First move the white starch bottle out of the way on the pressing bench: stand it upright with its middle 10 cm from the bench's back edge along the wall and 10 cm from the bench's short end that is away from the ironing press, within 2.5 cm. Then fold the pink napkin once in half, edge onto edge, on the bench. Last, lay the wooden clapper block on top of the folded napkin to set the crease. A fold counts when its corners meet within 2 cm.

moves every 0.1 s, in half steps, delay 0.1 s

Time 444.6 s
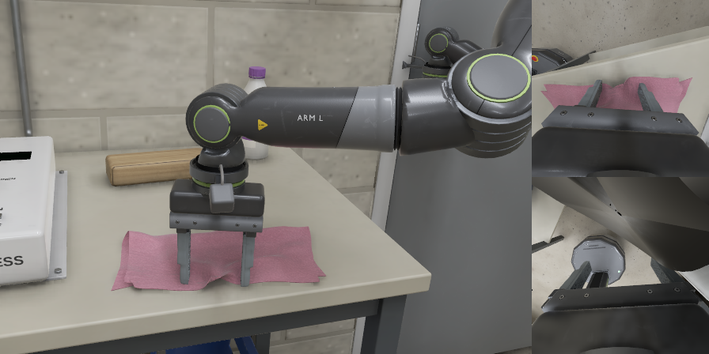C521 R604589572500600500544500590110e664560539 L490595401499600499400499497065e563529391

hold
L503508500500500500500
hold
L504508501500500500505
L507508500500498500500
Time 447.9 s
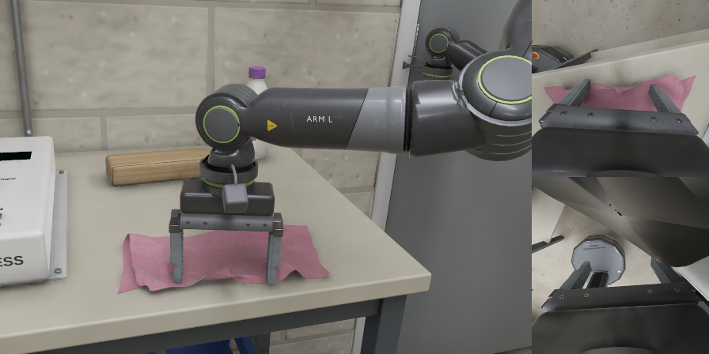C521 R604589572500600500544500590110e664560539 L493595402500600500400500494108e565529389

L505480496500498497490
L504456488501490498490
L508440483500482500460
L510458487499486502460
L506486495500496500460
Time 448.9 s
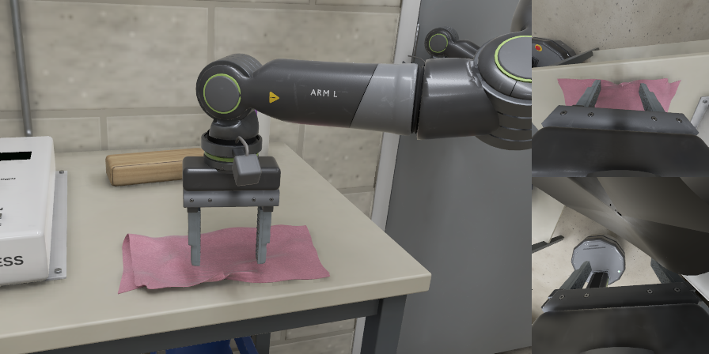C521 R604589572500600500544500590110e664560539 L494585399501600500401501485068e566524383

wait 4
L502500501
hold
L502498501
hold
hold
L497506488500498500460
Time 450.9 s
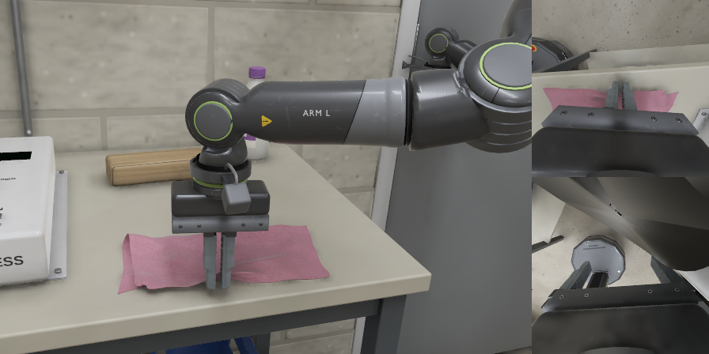C521 R604589572500600500544500590110e665560539 L491592395500600500402500482007e563526387

L495498516
L494498518
L494500518500500500497
L495504516
L496506515
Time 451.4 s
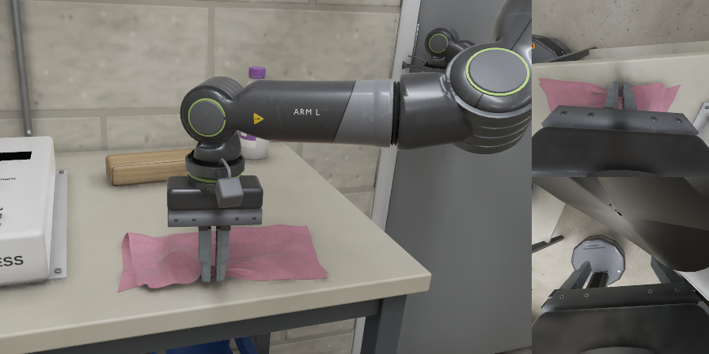C521 R604589572500600500544500590110e665560539 L489593400500600500402500482007e561528390

L498506513
L498504509500500500508
hold
hold
L502498501
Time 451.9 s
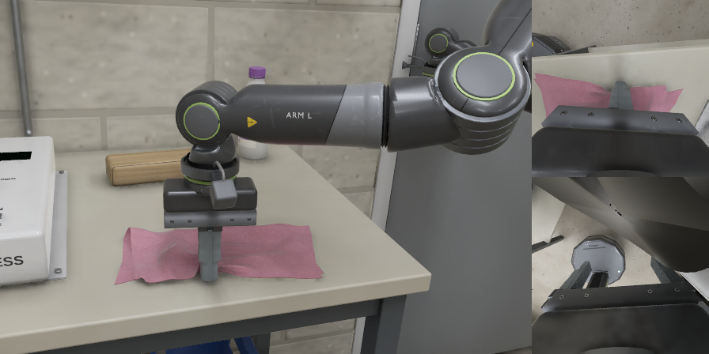C521 R604589572500600500544500590110e665560539 L488594403501600500402501482000e560529393

hold
hold
hold
L505496494
L507492488
L508484483
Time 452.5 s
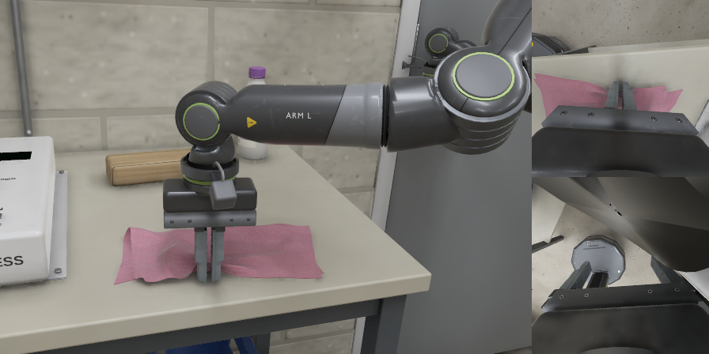C521 R604589572500600500544500590110e665560539 L488594402501600500402501482006e560529393

L506478485
L504482491
hold
hold
hold
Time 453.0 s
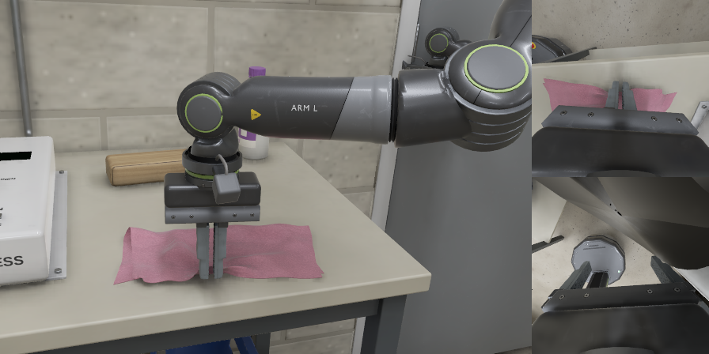C521 R604589572500600500544500590110e665560539 L489591399501600500402501482006e561527390

hold
L503498500486498499500
L501498498470496497500
L500496503464496495500
L502496504463496492500
L502498504463496492500
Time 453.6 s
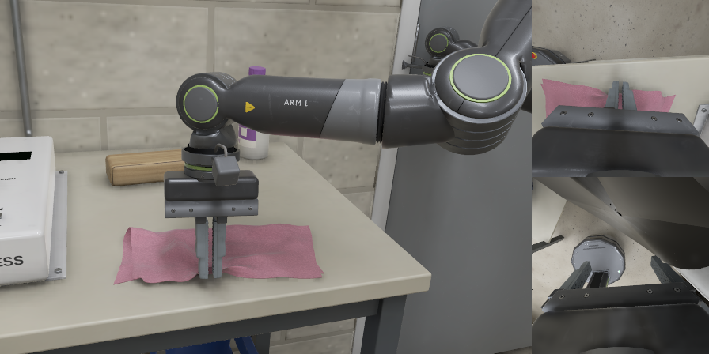C521 R604589572500600500544500590110e665560539 L489591399504598482402500480006e559530396

L502498504465496493500
L501496508478496496500
L499498514490498497500
L496498515
L498502516
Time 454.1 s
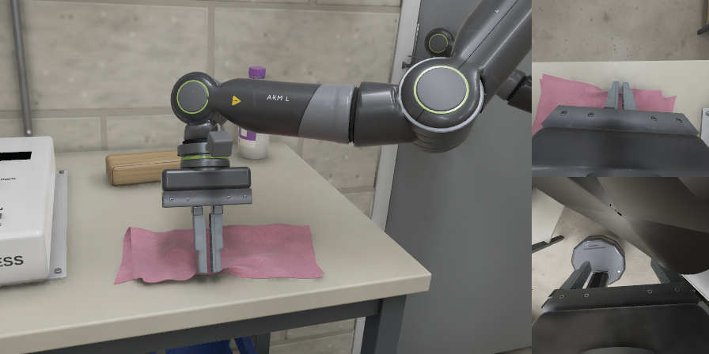C521 R604589572500600500544500590110e665560539 L488591401510591459403500477006e554534408

L499504514
L499504512
L498506509
L501506508
L501506506
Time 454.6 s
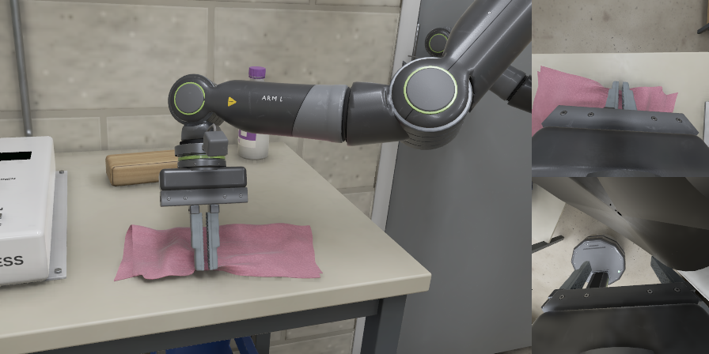C521 R604589572500600500544500590110e665560539 L487593404510591459403501477006e553535412

L502504504
L503504502
hold
hold
L503498502
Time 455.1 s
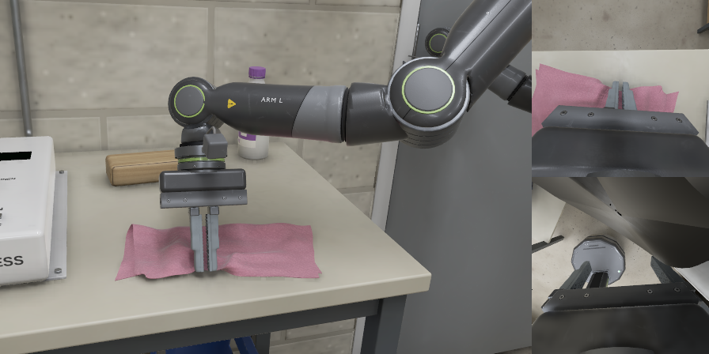C521 R604589572500600500544500590110e664560539 L487593405510590459403500477006e553535413

L502492504502500501500
L499488504506500502500
L498484506512500504500
L500490507519500505500
L498500506524500505500
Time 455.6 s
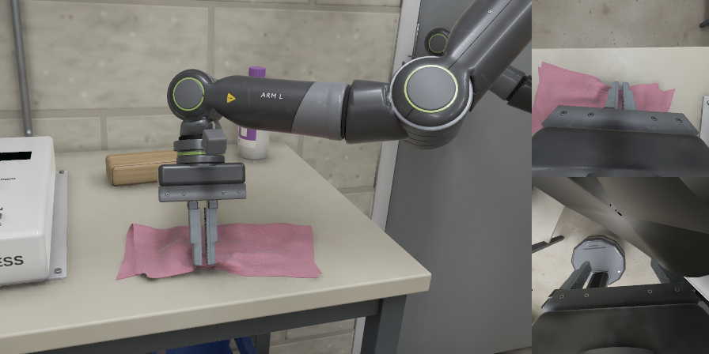C521 R604589572500600500544500590110e664560539 L486591406508593465403500477006e553534411

L498508506525500507500
L499512504527500508500
L502512504524500505500
L502510501518500503500
L502506501510500503500
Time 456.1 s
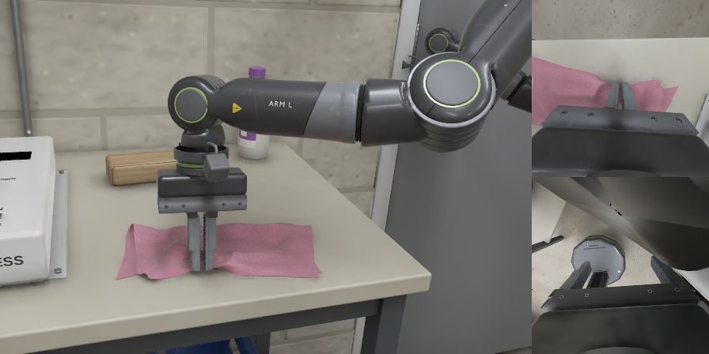C521 R604589572500600500544500590110e665560539 L485594407503599487403500477006e555532403

hold
hold
L503504500505498484500
L503502500510496470500
L502500501511496466500
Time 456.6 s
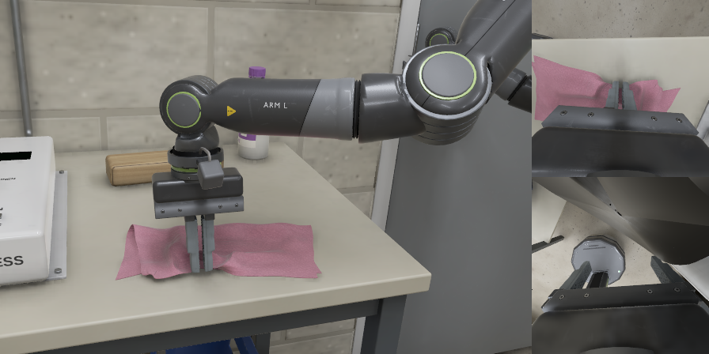C521 R604589572500600500544500590110e664560539 L485594407510599493403508476006e553530403

L503498500511498468500
L506494499509500484500
L507488498508500503500
L511478486504500518500
L515470474501500528500
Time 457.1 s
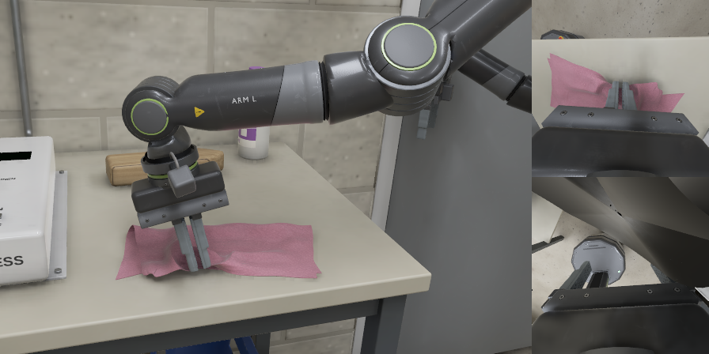C521 R604589572500600500544500590110e664560539 L485592406523597502405523477006e543523408

L517474465499500532500
L514480465495502529500
L507488480497502518500
L504494495500500507500
hold
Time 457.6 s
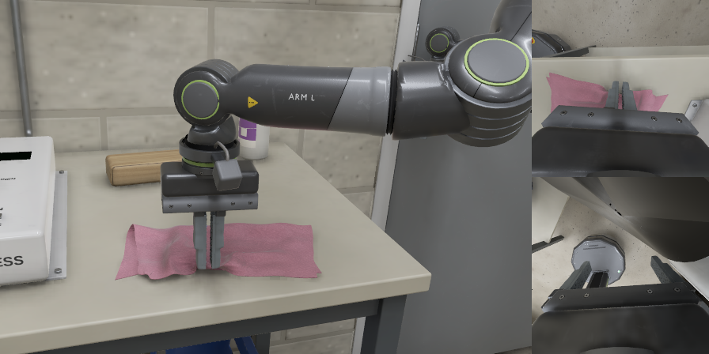C521 R604589572500600500544500590110e665560539 L488587399500600500403500477006e560525389

hold
L506496512501508498540
L507496523501518498540
L507500530500526500540
L507504530499526502540
